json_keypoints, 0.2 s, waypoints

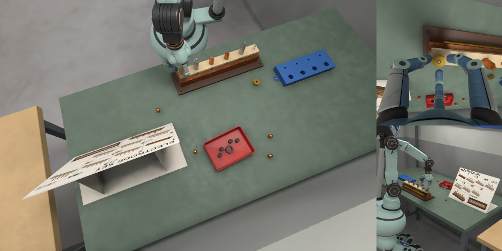R 263 -43 104, -2 10 -99, 21 97 10, 35, tips 0 -25 146, 22 13 147, -22 12 147. Base. Camera 716 -91 760, -30 4 -95, 19 98 -2
{"arm": {"points": [265.4, -55.5, 223.4, 257.3, -69.8, 101.5, 269.0, -16.6, 106.7], "thumb": [0.0, -25.4, 146.3], "index": [21.9, 13.0, 146.6], "middle": [-21.8, 12.4, 146.7]}, "base": [0.0, 0.0, 0.000]}

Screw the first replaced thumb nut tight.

{"arm": {"points": [264.9, -55.0, 216.5, 270.2, -66.2, 94.7, 256.2, -20.3, 99.4], "thumb": [0.0, -21.4, 146.3], "index": [18.0, 10.0, 146.6], "middle": [-16.8, 10.4, 146.7]}, "base": [0.1, 0.1, 0.000]}
